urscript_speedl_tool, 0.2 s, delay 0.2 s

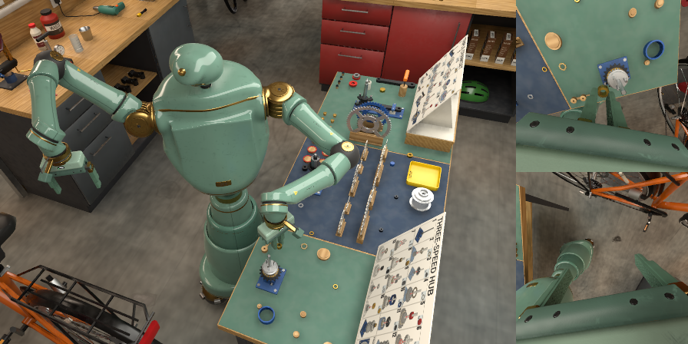R -613 874 790, 0 100 0, -99 0 -13, 110. L -20 1108 710, 0 100 1, -79 1 -61, 16. Base. Camera 2143, -6 73 68, 100 8 0

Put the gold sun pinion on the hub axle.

speedl(in_tool([0.000, 0.000, 0.000, 0.00, 0.00, 0.00]), a=5) # right
rq_move(0) # right
speedl(in_tool([-0.007, 0.040, 0.050, 0.00, 0.00, 0.00]), a=5) # left
rq_move(232) # left
set_base([0.000, 0.000, 0.00])
